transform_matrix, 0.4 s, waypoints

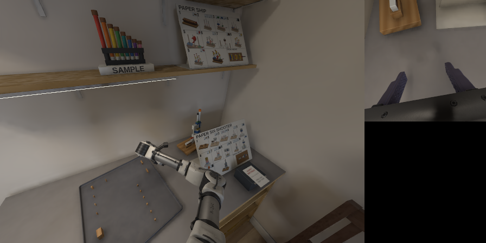R 799 92 71, 38 -47 -80, -78 -63 0, 76. Base. Head 0 31. Camera 260 0 692, 85 0 -52, 0 -100 0
matrix: 0.501 -0.776 0.383 0.799 -0.620 -0.630 -0.467 0.092 0.604 -0.004 -0.797 0.071; gripper: 0.076
base: 0.000 0.000 0.000
head: -0.002 0.548

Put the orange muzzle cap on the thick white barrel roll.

matrix: 0.606 -0.782 0.144 0.725 -0.761 -0.623 -0.181 0.147 0.231 0.000 -0.973 0.064
head: 0.001 0.546
